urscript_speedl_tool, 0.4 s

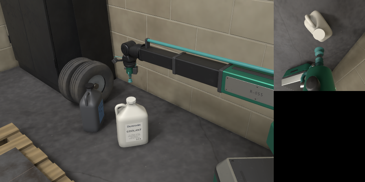R -55 740 1339, -1 100 1, 24 0 97, 40. Camera 1155, -1 51 86, 100 3 0

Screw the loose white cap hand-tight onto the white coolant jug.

halt
